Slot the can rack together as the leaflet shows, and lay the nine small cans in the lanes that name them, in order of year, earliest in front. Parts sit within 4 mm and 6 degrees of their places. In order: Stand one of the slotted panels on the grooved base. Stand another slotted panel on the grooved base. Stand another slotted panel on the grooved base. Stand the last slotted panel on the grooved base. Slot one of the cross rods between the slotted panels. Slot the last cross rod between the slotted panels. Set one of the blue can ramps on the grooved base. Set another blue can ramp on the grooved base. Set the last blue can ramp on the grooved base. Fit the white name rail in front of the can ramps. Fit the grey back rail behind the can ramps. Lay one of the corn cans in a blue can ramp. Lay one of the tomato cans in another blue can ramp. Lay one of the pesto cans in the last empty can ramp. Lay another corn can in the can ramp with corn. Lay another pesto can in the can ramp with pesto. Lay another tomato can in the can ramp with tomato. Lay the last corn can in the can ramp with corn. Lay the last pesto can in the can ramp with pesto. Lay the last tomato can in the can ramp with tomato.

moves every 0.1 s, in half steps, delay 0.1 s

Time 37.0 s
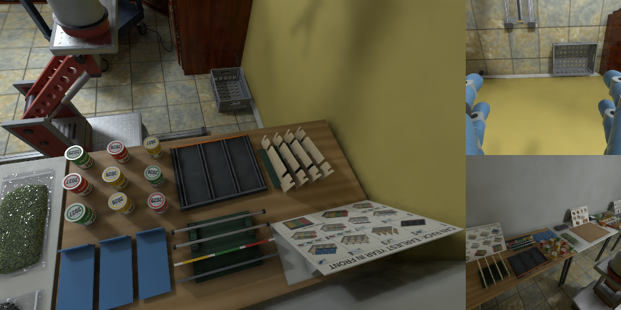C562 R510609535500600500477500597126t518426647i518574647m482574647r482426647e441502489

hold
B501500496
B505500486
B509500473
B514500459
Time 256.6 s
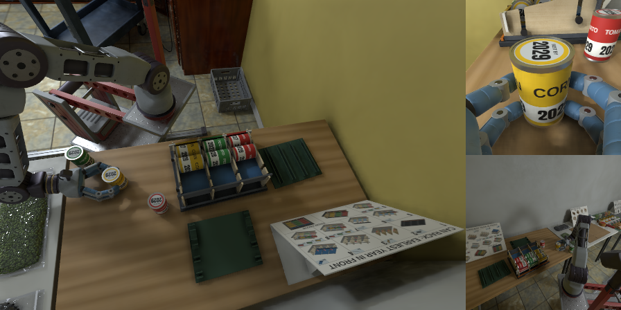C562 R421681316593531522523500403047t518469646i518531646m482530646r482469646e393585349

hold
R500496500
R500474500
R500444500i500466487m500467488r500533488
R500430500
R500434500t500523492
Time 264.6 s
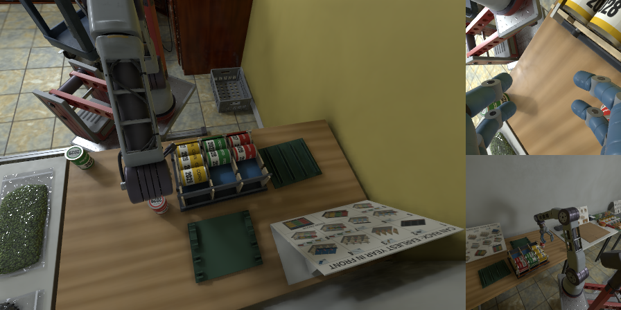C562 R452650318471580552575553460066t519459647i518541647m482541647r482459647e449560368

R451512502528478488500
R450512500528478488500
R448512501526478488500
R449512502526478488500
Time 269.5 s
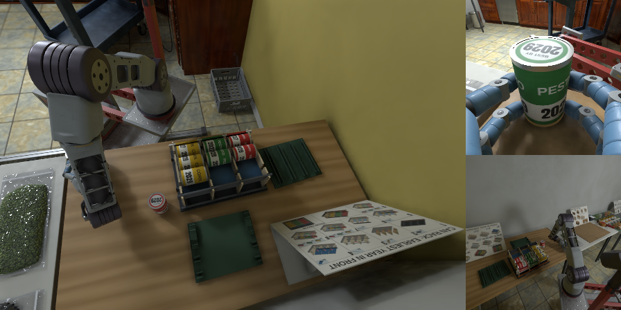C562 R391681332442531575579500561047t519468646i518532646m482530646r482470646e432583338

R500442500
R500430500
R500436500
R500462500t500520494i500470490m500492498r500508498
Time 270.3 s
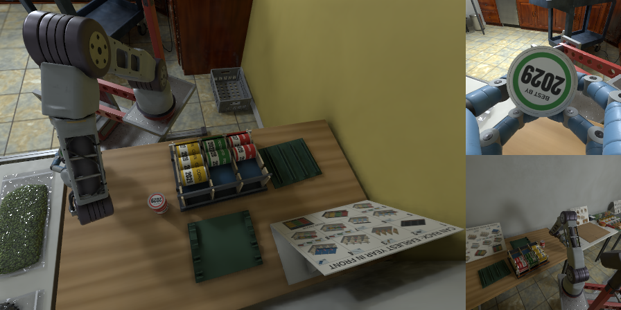C562 R391666332442531575579500561048t518467646i518532646m482513642r482485643e432574346

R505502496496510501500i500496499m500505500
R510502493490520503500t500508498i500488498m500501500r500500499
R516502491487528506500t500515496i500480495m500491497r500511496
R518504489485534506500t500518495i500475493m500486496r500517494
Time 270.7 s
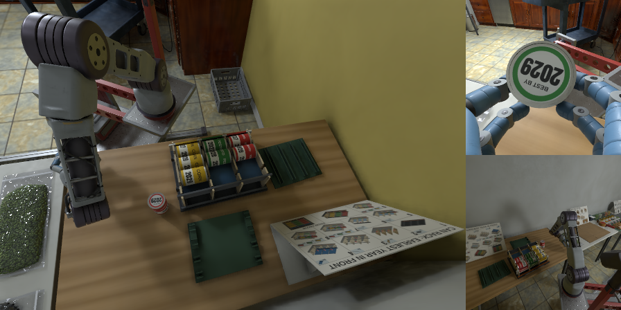C562 R392666332447533578583503555050t518467646i518533646m482522644r482476645e431575345

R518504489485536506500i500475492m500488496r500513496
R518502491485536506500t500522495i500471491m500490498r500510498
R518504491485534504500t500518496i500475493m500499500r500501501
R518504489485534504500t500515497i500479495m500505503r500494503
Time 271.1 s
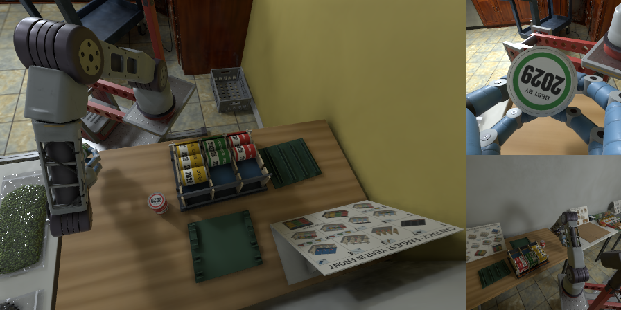C562 R397667329469541586595513528048t518468646i518532646m482511641r482490641e426577344

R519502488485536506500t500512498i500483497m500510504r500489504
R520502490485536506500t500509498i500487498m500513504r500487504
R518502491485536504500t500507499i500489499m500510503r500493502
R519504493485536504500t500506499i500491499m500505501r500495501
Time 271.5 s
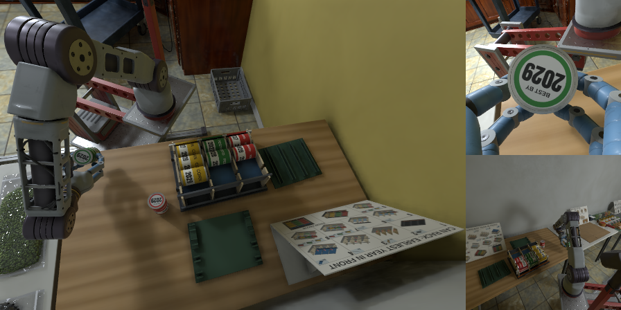C562 R402668327489550586598519501049t518468647i518533647m482521645r482479645e423577345

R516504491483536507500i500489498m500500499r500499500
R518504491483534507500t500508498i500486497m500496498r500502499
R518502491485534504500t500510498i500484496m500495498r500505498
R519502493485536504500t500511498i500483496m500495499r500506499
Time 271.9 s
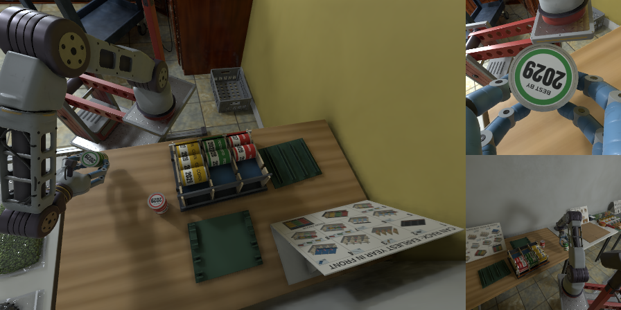C562 R407670325508560579594522473049t518468647i518533647m482522645r482478645e420574348

R517502493485536506500r500504499
R519502493483536507500i500484497r500501500
R519504493483536505500t500509498i500486497m500501500r500498500
R518502491485534504500t500507499i499488498m500503501r500496501
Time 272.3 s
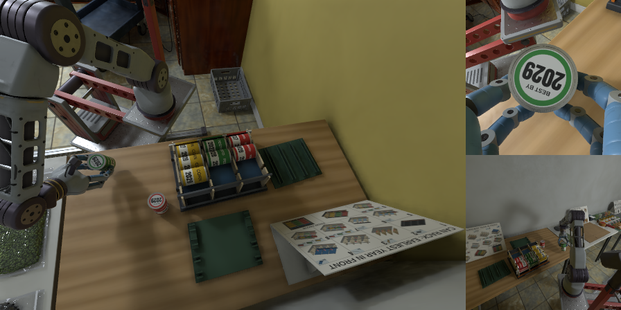C562 R411671323525570567582521447049t518468647i518533647m482518644r482482644e418570354

R520504490485534506500t500506499i499490498m500505501r500495501
R519502493483536507500m500505501r500495501
R519502494483536505500i499490498r500497501
R521504494485534504500t501509498i499487497m500499500r500501500
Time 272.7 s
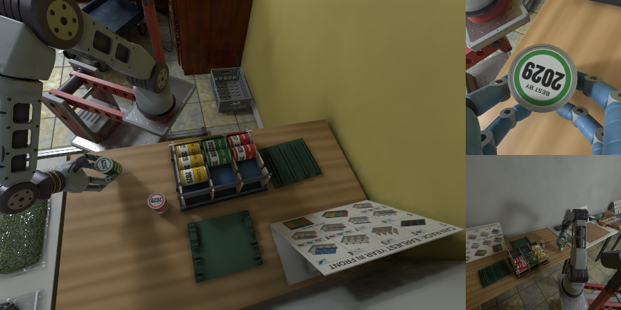C562 R416672321537578550564517425049t518468647i518533647m482523645r482477645e418565362

R521504492485534504500t501510498i499484497m500495499r500505499
R519502493483536507500t500511497i499483496m500494498r500506498
R519502494483536507500i499484497m500496499
R521502494485534504500t500510498i499486497m500499500r500501500
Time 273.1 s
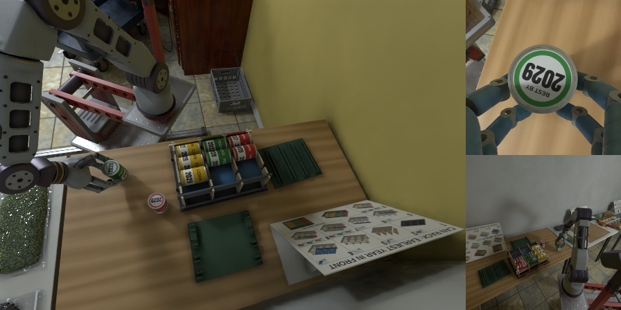C562 R420673319544584532544511411049t519468647i518533647m482520644r482481644e419561368

R517502495487528504500t500508498i499487497m500502501r500498501
R513500496488522503500i499488497m500503501r500496501
R508500498494514502500t500507499i499489498m500504501r500496501
Ri499489498
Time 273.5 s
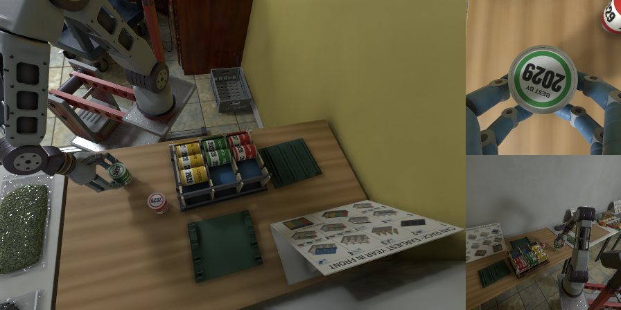C562 R424674317546588512523502403049t518468647i518533647m482520645r482480644e422557376

Rt500509498i499487497m500499500r500501500
Rt500511498i499485497m500497499r500503499
R500500500i499485497m500496499r500504499
R500508500i499485497
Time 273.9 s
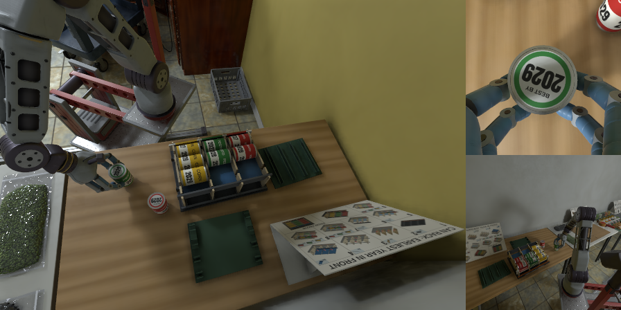C562 R424674317546588512522502402049t518468647i518533647m482520644r482480644e422557376

R500516500t500509498i499486497m500501500r500500501
R500516500t500508499i499488498m500503501r500497501
R500512500t500506499i499491499
R500508500t500502500i500497500m500499500r500500499
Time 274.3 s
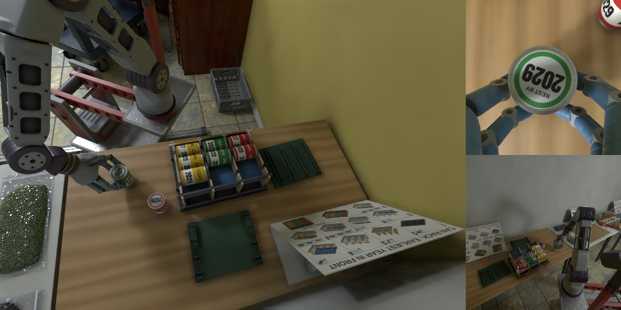C562 R424677317546588512522502402049t518468647i518533647m482520645r482480645e421558374

Rt500500499i500500499r500502499
Rt500499500i500501500m500499499r500501499
Ri500501500
Rt500499500i500501500m500502500r500499500
Rt500498500i500503500m500504500r500497500
Rt500494500i500506500m500510502r500490502
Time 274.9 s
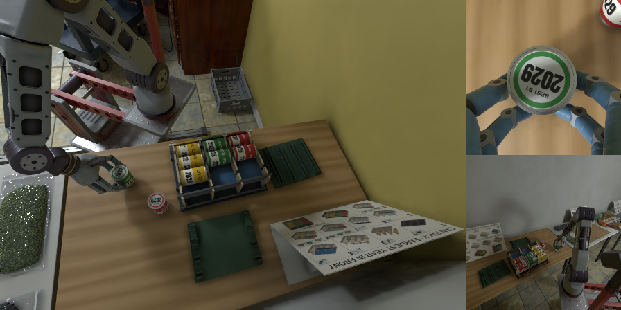C562 R424678317546588512522502402053t518466647i518535647m482520644r482480644e421558374

Rt500492500i500509500m500517502r500482502
Ri500507500m500516502r500483502
Rt500498500i500503500m500512501r500488501
hold
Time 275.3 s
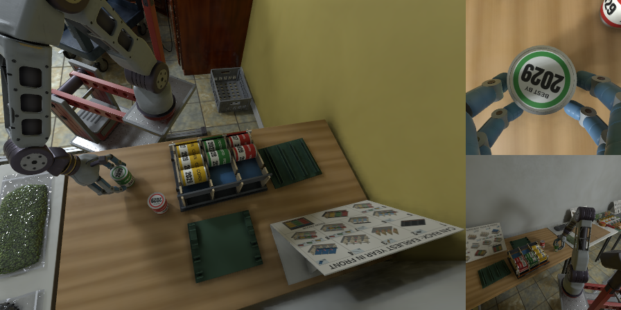C562 R424678317546588512522502402068t518458647i518542647m482535646r482466646e421558374

Ri500498500r500497500
R500498500
hold
R498498501
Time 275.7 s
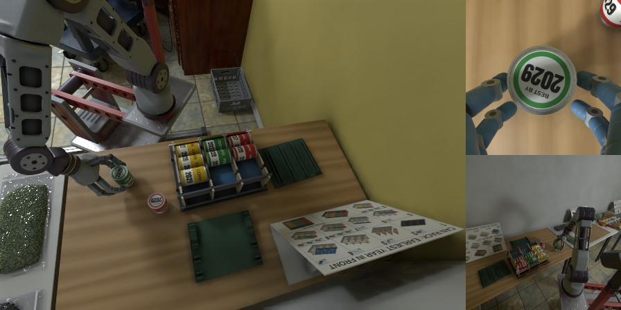C562 R424677317546588512522502402067t518458647i518542647m482540647r482460646e421558374

R498498501
hold
hold
R500502500501500489500
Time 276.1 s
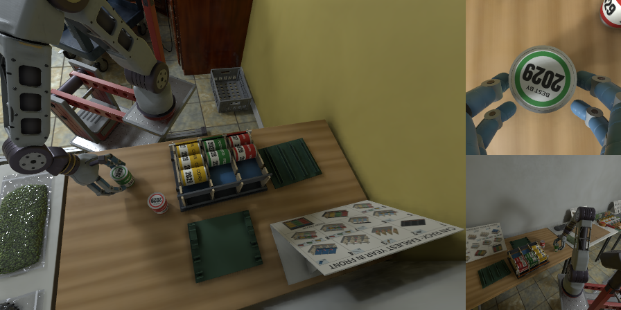C562 R424677317546588512522502402067t518458647i518541647m482540647r482459646e421558374

R502504499504500478500
R500508500506500469500
R500508500506500465500
R500510500508500462500
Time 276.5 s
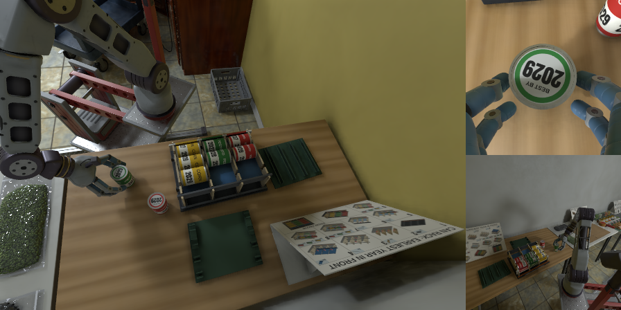C562 R425678317563576515522501403067t518458647i518541647m482540647r482459646e414563367

R502510499508500462500
R502510499507500460500
R502510499507500460500
R502512499508500462500
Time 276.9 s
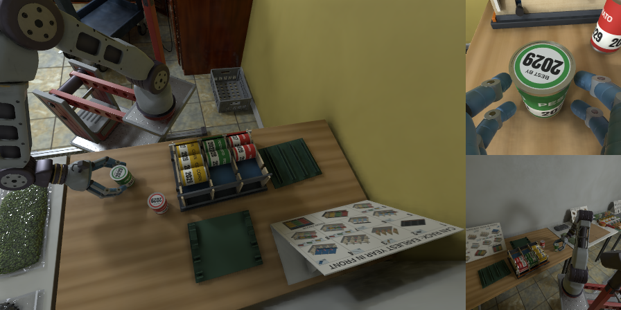C562 R426679317582554519523500403067t518458647i518541647m482540647r482459646e404572357

R502510499508500464500
R502508501508500469500
R502506501505500476500
R500504500502500485500
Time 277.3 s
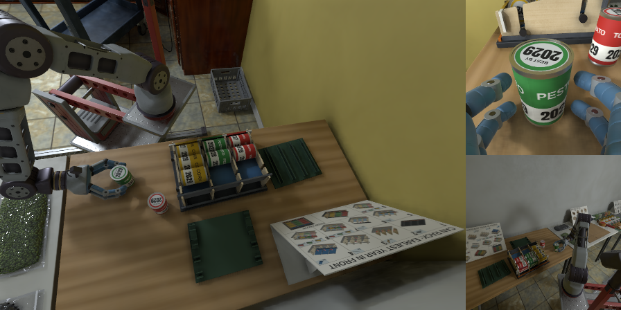C562 R426681317592533521523500403067t518458647i518541647m482540647r482459646e397582350

hold
hold
Rt500502499i500498500m500498500r500502500
Rt500505499i500495500m500495500r500505500
Rt500508500i500492500m500491500r500509501
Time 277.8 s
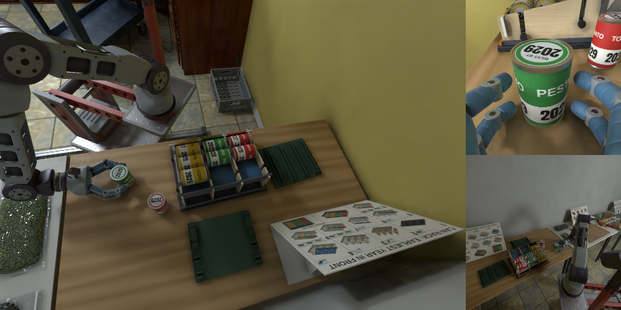C562 R426681317593531522523500403063t518461646i518540647m482539647r482461646e396583349

Rt500510500i500489500m500490500r500511500
Rt500505500i500495500m500495500r500505500
Rt500501500i500495500m500499500r500501500
Rt500511497i500485496m500485496r500515496
Rt500522494i500469490m500469490r500531490
Rt500531489i500458482m500459482r500542482
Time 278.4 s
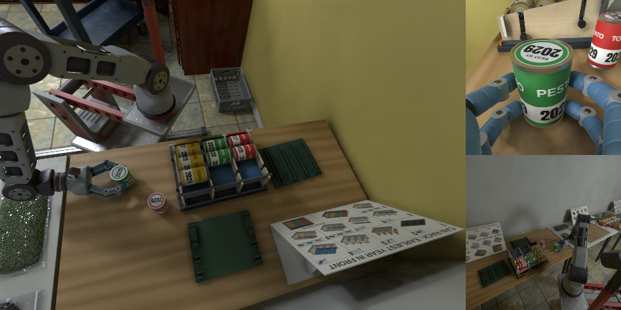C562 R426681317593531522523500403048t518468646i518532647m482531646r482469646e396583349

Rt500529490i500460484m500461484r500540484
R502502499t500527491i500462485m500463485r500537485
R502500499t500525492i500464486m500465487r500535487
Rt500524492i500466487m500467488r500533488
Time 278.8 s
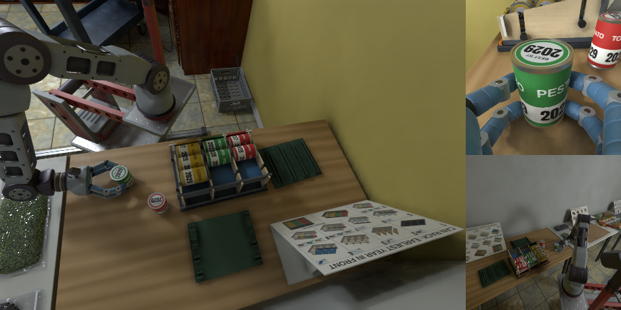C562 R426681317593531522523500403047t518469646i518532646m482530646r482470646e396583349

Rt500523493i500467488m500468489r500532489
R500502500t500522493i500468489m500469489
Rr500531489
R500494500
R500468500
R501442502
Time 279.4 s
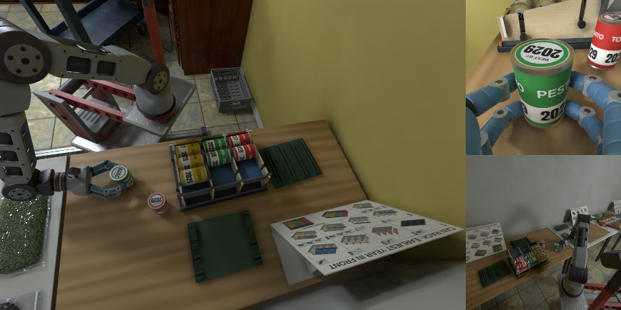C562 R427678317593531522523500403047t518469646i518532646m482530646r482469646e397581350

R501430502
R500436500t500521494i500469490m500470490r500530490
R499460498
hold
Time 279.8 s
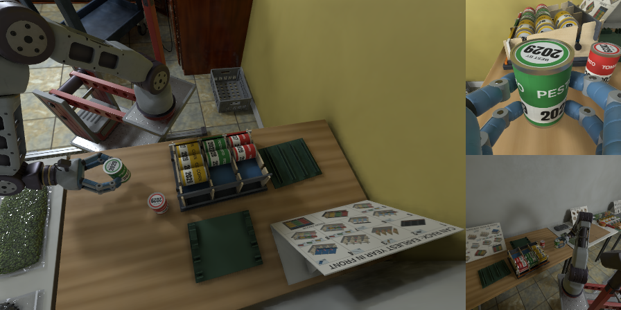C562 R427666317592531521523500403047t518469646i518532646m482530646r482469646e401574356

hold
hold
R521486502501498510500
R545470504500496523500
R562458507497494532500
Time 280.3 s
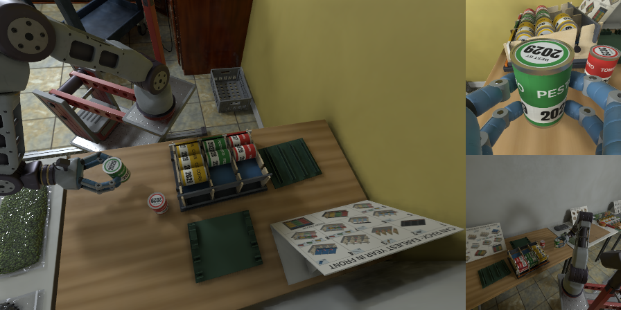C562 R428665317592533522523501403047t518469646i518532646m482530646r482469646e402573357

R569454507495494535500
R574450505496494537500
R574450504499494538500
R574456505499494538500
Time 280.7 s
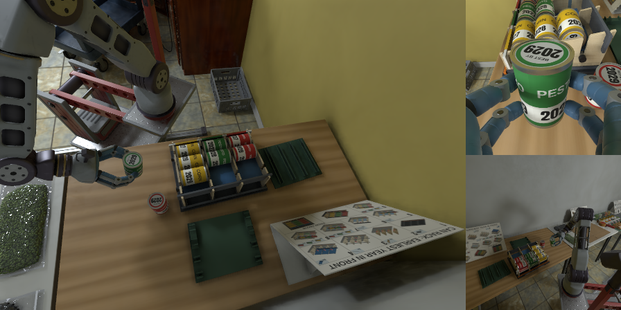C562 R444655319577559525527506404047t518469646i518532646m482530646r482469646e423557374

R576462505499494538500
R580468502496492537500
R584474501496492537500
R585482505498494536500
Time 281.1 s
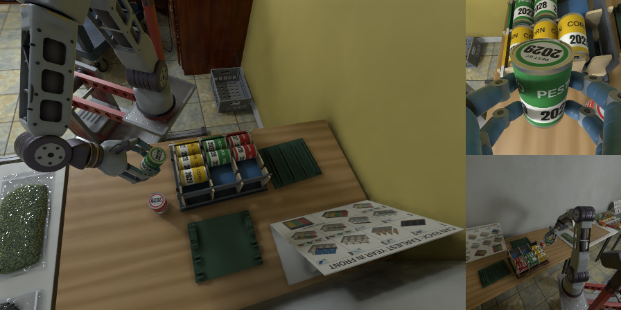C562 R459648320558577527530511405047t518469646i518532647m482530646r482469646e433553384

R584486509498494536500
R586490508496494537500
R588494508496494537500
R588498510498494536500
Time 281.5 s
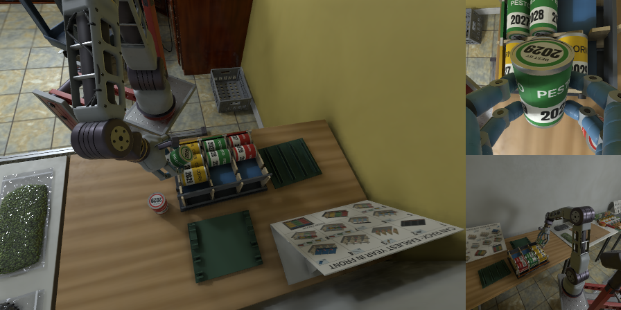C562 R479646322530592527530518406047t518469646i518532647m482530646r482470646e444551390

R588498508498494536500
R587498506498494536500
R587500506498492536500
R583506507496492537500
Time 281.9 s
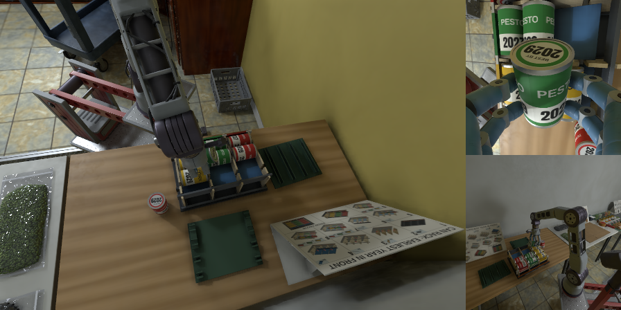C562 R494646323505596527529524407047t518469646i518532647m482530646r482470646e452553386

R574514505498494536500
R551526502499496532500
R525534501498496523500
R509522502500498513500
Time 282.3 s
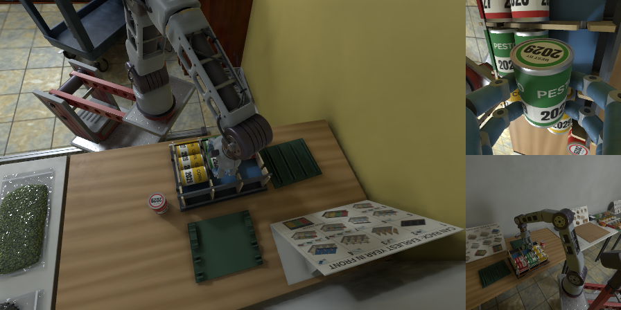C562 R509650324476594524526530408047t518469646i518532647m482530646r482470646e469560378

hold
hold
R498506501
R496514499
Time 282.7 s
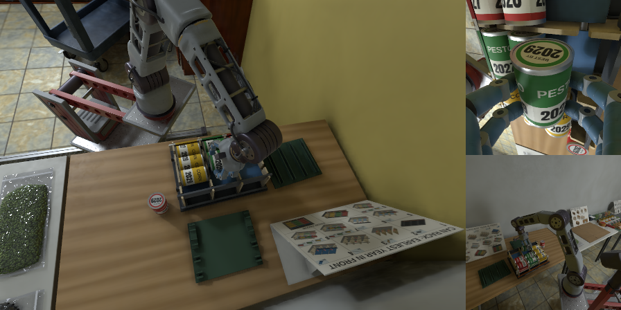C562 R510652325473593524525531408047t518469646i518532647m482530646r482470646e471560377

R498514499
R497512497
R494512495
R490512495500498500500
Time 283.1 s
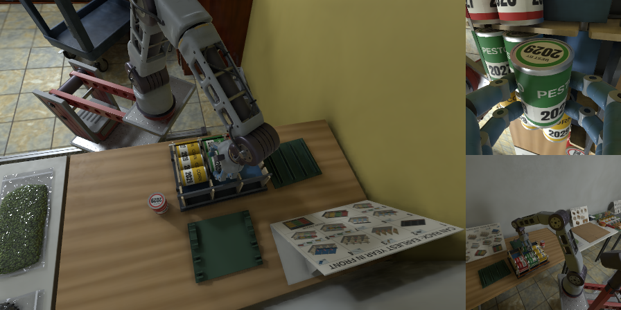C562 R509655324473593524525531408047t518469646i518532647m482530646r482470646e471561376

R494512495497498505500
R503512497497496511500
R510516499496494516500
R513518500495494518500
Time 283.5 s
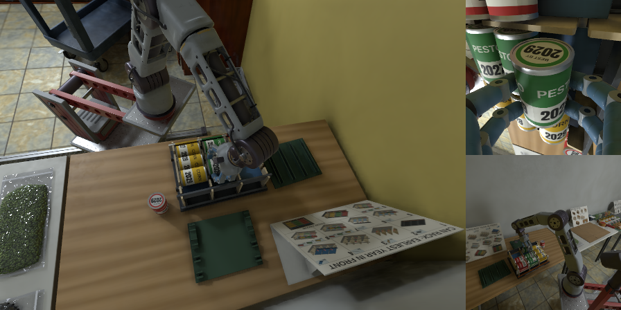C562 R509658323467592522526531409047t519469646i518532646m482530646r482470646e474563375

R511512501
R506504500499498504500t500516496i500476493m500477494r500523494
R502496499498500501500t500505499i500492499m500492499r500508499
Rt500499500i500500501m500501500r500499500
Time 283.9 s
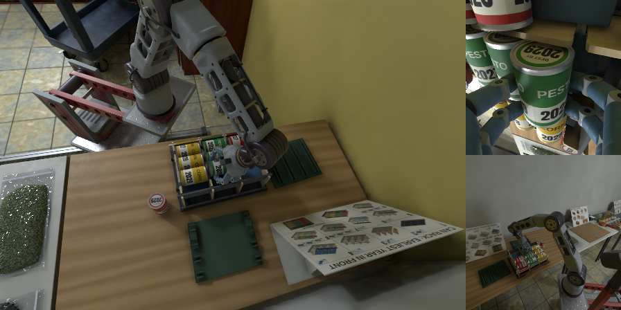C562 R510660323460590519526531409048t519468646i518532647m482531646r482469646e477564374

R500494500496500499500i500501500
R500494500i500499500
R501494502496500499500i500499499
R501498502496500499500t500498500i500499499m500501500r500498500
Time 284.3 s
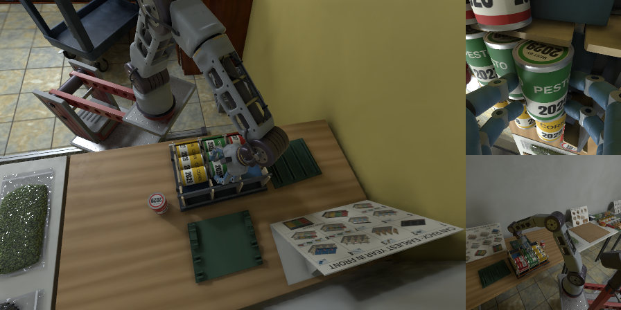C562 R510659323460590517526529408052t519467646i518535647m482532646r482468646e476564376

R499496502t500495500i500503499m500505500r500494500
R498498501498500499500t500498500i500500499m500503500r500497500
R500498500497500497500t500496500i500501499m500505500r500495500
R501498502496500499500i500501499m500504500r500496500
